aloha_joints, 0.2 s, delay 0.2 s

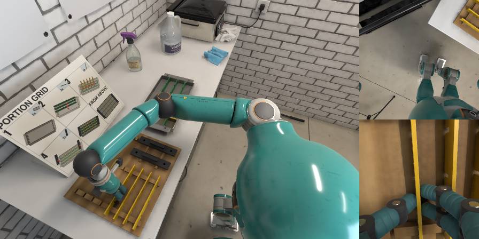R joints 116 34 -68 72 92 -96 -99, 563 3 36, -9 2 -100, -95 30 9, 1, tips 0 -10 146, 12 8 147, -12 8 147. L joints 168 85 -87 105 -46 115 -15, 367 236 355, 0 0 -100, 19 -98 0, 126, tips 0 75 145, 12 -74 147, -12 -74 147. Torso joints 331. Base. Camera 332 183 730, 5 -62 -79, -99 -10 2
[2.930, 1.476, -1.525, 1.833, -0.796, 2.010, -0.260, 1.00, 0.000, 0.075, 0.145, 0.012, -0.074, 0.147, -0.012, -0.074, 0.147, 2.026, 0.590, -1.195, 1.248, 1.604, -1.676, -1.730, 0.01, 0.000, -0.010, 0.146, 0.012, 0.008, 0.147, -0.012, 0.008, 0.147, 0.331, 0.000, 0.000, 0.000]

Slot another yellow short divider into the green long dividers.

[2.929, 1.477, -1.526, 1.835, -0.797, 2.008, -0.260, 1.00, 0.000, 0.075, 0.145, 0.012, -0.074, 0.147, -0.012, -0.074, 0.147, 2.076, 0.600, -1.193, 1.239, 1.645, -1.708, -1.729, 0.00, 0.000, 0.017, 0.129, 0.012, -0.014, 0.136, -0.012, -0.012, 0.136, 0.331, 0.000, 0.000, 0.000]
